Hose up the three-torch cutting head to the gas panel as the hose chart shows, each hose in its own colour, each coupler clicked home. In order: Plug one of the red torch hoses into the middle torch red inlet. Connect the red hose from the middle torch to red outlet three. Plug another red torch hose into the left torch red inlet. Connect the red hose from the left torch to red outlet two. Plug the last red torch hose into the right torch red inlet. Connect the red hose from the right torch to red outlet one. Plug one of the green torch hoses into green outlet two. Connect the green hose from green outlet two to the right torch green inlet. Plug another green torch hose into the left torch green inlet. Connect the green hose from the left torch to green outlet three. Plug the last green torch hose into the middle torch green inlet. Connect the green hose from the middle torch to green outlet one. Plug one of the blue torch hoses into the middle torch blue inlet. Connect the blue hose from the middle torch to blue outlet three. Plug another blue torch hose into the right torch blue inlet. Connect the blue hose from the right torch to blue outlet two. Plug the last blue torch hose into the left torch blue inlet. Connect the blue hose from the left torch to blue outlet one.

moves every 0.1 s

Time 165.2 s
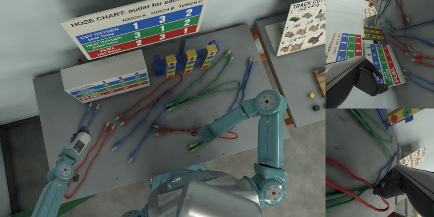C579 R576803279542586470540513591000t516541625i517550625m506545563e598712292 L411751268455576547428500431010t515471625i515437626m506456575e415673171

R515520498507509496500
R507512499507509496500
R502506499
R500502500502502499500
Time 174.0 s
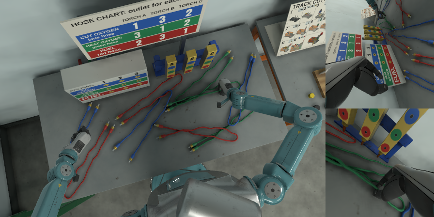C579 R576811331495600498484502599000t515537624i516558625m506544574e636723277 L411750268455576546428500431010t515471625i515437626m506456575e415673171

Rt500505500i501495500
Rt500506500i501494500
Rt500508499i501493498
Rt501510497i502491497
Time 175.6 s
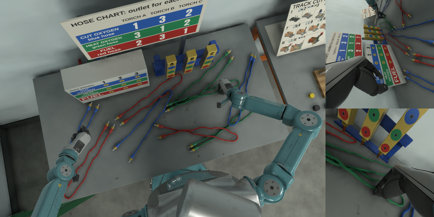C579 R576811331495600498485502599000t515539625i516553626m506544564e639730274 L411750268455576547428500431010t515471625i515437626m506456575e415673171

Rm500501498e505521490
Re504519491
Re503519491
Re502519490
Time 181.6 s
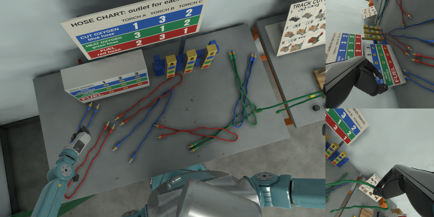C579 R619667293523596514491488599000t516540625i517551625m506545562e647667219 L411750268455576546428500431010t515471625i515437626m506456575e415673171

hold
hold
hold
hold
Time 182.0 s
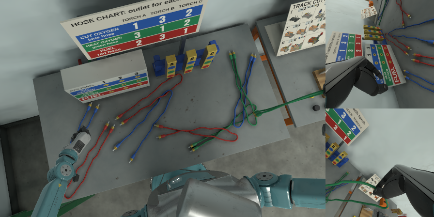C579 R619667293523596514491488599000t516540625i517551625m506545562e647667219 L411750268455576546428500431010t515471625i515437626m506456575e415673171

hold
hold
hold
hold
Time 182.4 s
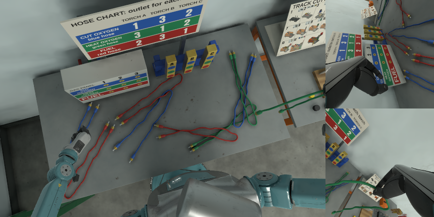C579 R619667293523596514491488599000t516540625i517551625m506545562e647667219 L411750268455576546428500431010t515471625i515437626m506456575e415673171

hold
hold
hold
hold
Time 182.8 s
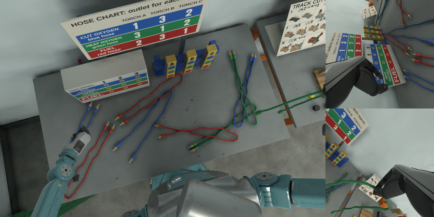C579 R619667293523596514491488599000t516540625i517551625m506545562e647667219 L411750268455576546428500431010t515471625i515437626m506456575e415673171

hold
hold
hold
hold
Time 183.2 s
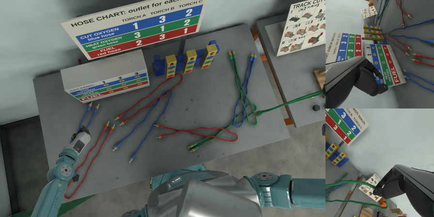C579 R619667293523596514491488599000t516540625i517551625m506545562e647667219 L411750268455576546428500431010t515471625i515437626m506456575e415673171

hold
hold
hold
hold
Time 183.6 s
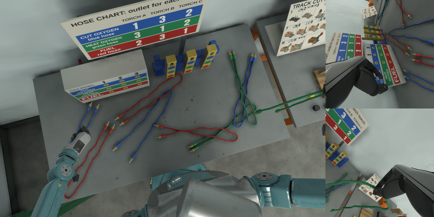C579 R619667293523596514491488599000t516540625i517551625m506545562e647667219 L411750268455576546428500431010t515471625i515437626m506456575e415673171

hold
R497499504503500499500
R494498511505500498500
R490499522506501498500
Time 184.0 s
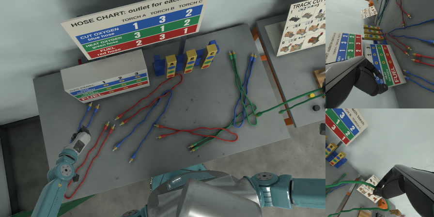C579 R618666295524595517490485598000t516540625i517551625m506545562e647667219 L411750268455576547428500431010t515471625i515437626m506456575e415673171

R487502533506502498500
R483502542506502498500
R480502547506502497500e482487526
R478503549506502497500e482491533
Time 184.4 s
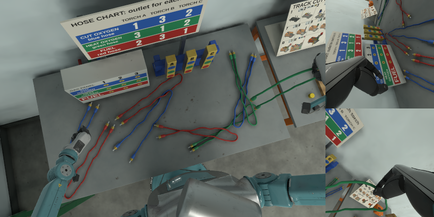C579 R611667312528593524493477597000t516540625i517551625m506545562e640662227 L411750268455576546428500431010t515471625i515437626m506456575e415673171

R478506549507503497500e483495538
R479510549506503498500e483499539
R479514549506503498500e483504542
R480520546505503498500e484507540
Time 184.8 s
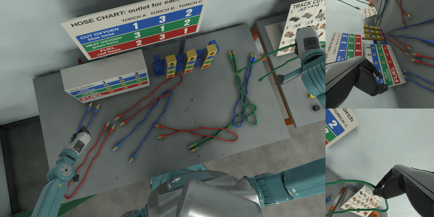C579 R602671333533590529496470595000t515540625i517551625m506545562e633661244 L411750268455576546428500431010t515471625i515437626m506456575e415673171

R480526541505503498500e485510537
R482533537504504498500e487514535
R484540535503504499500e489516533
R489548527502503499500e493514525
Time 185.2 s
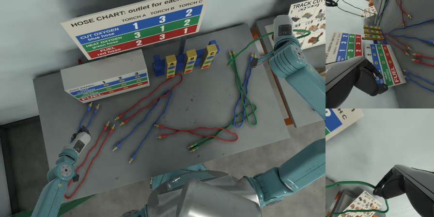C579 R595684349537587532501466594000t515540625i517551625m506545562e626666259 L411750268455576546428500431010t515471625i515437626m506456575e415673171

R493554517502503499500e498513517
R500556504501504500500e505514511
R505557495500505501500e510515507
R509557488499506501500e510515506
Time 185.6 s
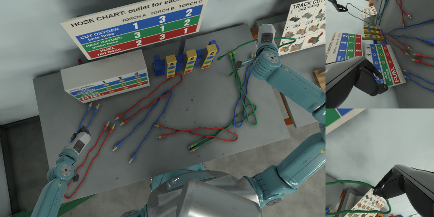C579 R594708353539587531506464593000t515540625i517551625m506545562e628672264 L411750268455576546428500431010t515471625i515437626m506456575e415673171

R509557485499507500500e508514507
R509554481499509500500
R510552477498510501500
R510550476498510502500
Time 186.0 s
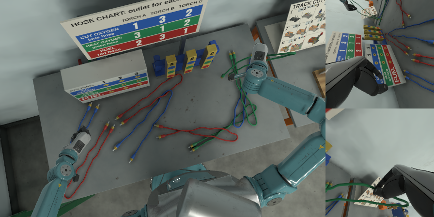C579 R598731345542587524518466592000t515540625i517551625m506545562e630677267 L411750268455577546428500431010t515471625i515437626m506456575e415673171

R511549477498510502500
R511548477498511501500
R511547477498511501500
R511547476498511502500
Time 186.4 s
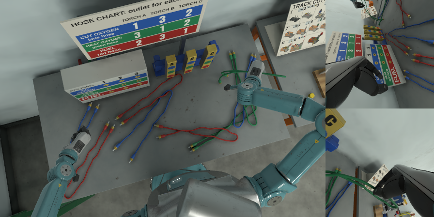C579 R602749336543588517530468590000t515540625i517551625m506545562e631683271 L411750268455576546428500431010t515471625i515437626m506456575e415673171

R513548475498511502500
R515548474498510502500
R516547473498509503500
R516545473497509503500e504519506
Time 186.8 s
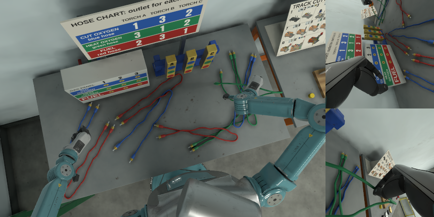C579 R609771323542590508546472584000t515540625i517551625m506545562e632692275 L411750268455577546428500431010t515471625i515437626m506456575e415673171

R516544472497509504500
R516544472496508505500
R518545472496508506500e507518501
R517543472495508507500e504514501
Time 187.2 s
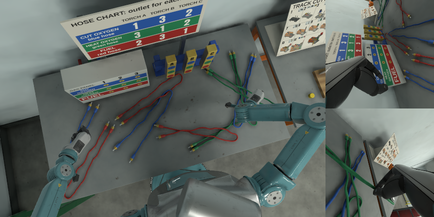C579 R616790311536593498558479579000t515540625i517551625m506545562e634700277 L411750268455576547428500431010t515471625i515437626m506456575e415673171

R514539473495508508500e506516499
R511532477495509508500
R509526482495509509500e509510495
R506518490495508510500e506500495
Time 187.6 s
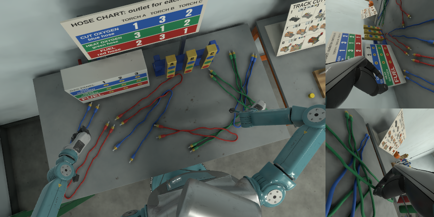C579 R620805301524596488569492572000t515540625i517551625m506545562e637706276 L411750268455577546428500431010t515471625i515437626m506456575e415673171

R504511496496508509500e507499494
R502504499498505506500e505499495
Re503499497
hold
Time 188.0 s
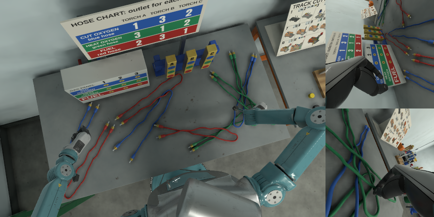C579 R621808300514598483574501567000t515540625i517551625m506545562e639705274 L411750268455576547428500431010t515471625i515437626m506456575e415673171

hold
hold
R500501500t503528487i505475487m500500501
Rt501509495i501494496m500499505
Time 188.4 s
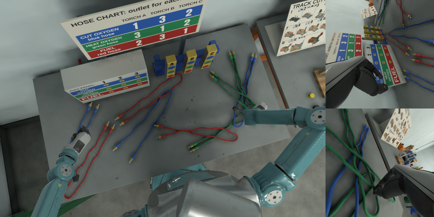C579 R621808300514598483574501567000t515540625i517551625m506545563e639705274 L411750268455576546428500431010t515471625i515437626m506456575e415673171

Rt500486499i499518501m500501507
Rt500478500i499523501m500499510
Rt501476500i499525500
Rt500485500i499514499
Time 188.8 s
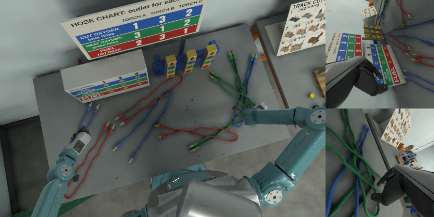C579 R621808300514598483574501567020t515522625i516571626m506544572e639705274 L411750268455576546428500431010t515471625i515437626m506456575e415673171

Rt499495500i499505500
Rt500501500i500499500m500500501
R500495501
R500486502t500501500i500499500
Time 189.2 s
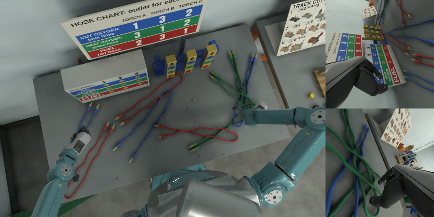C579 R621808300514598483574501567027t515518624i515576625m506544574e639705274 L411750268455576546428500431010t515471625i515437626m506456575e415673171

R498472503
R496456504
R496455504
R497467504
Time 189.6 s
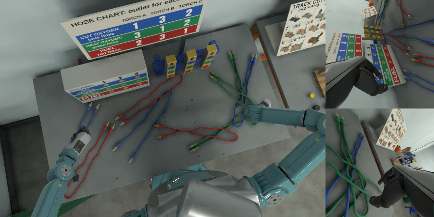C579 R619792301513598483574501567027t515518624i515576626m506544574e644697267 L411750268455576547428500431010t515471625i515437626m506456575e415673171

R498481503499500499500
hold
hold
hold
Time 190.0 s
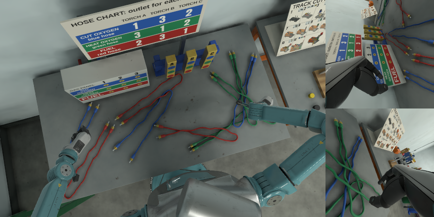C579 R619787302514597482574501567027t515518624i515576626m506544574e644695266 L411750268455576546428500431010t515471625i515437626m506456575e415673171

hold
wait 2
Le502497502
hold
hold
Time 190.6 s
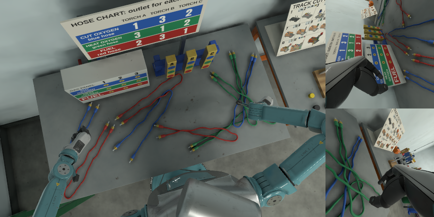C579 R619787302514597482574501567027t515518624i515576626m506544574e644695266 L411750268455576546428500431010t515471625i515437626m506456575e416672171

Le502497503
hold
hold
R499498502499495499500t500504500i500496500 L498500502503498499500t500498500i500501500
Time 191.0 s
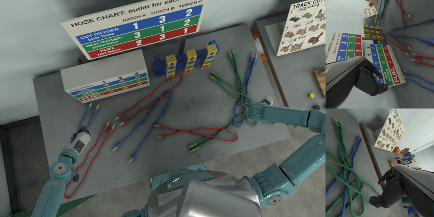C579 R619787302514597482574501567027t515518624i515576626m506544574e644695266 L411750268455577546428500431010t515471625i515437626m506456575e416671172

R497494503498488498500t500509500i500490500 L495500504506495499500
R494489506497478497500t500504499i500496499 L490501507511491498500e480538480
R491484508497470495500t501513497i502487497m500500498 L487504509514487498500e473559475
R489481510497466493500t500502500i500496500m499500500 L491511511513485497500e474566484
